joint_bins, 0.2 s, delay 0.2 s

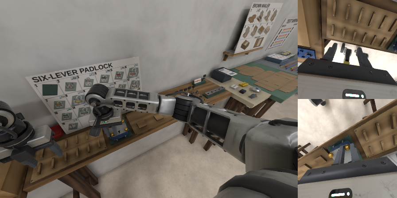R joints 61 11 -69 86 -120 101 80, 441 -8 57, -1 0 -100, 23 97 0, 19. L joints 100 49 -114 110 -89 73 -117, 412 208 92, 0 0 -100, 6 -100 0, 61. Torso joints 404. Base. Camera 117 -36 488, 70 -32 -64, -42 -91 0

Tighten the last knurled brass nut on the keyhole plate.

137 131 116 128 138 119 41 66 128 128 128 128 128 128 128 142 128 128 128 128
